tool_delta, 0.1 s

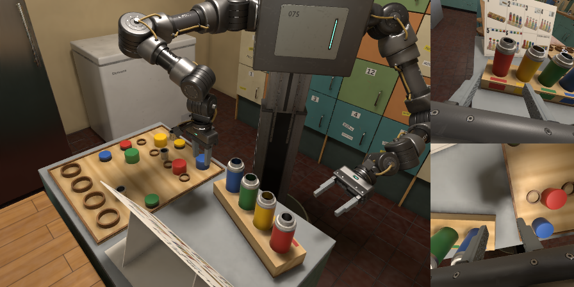R -27 617 801, 0 100 0, -68 0 73, 51. L 352 619 605, -82 37 -43, -46 0 89, 74. Base. Camera 1550, 2 57 82, 100 -3 0

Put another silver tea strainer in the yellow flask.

R497557517 L500500500 B500500500
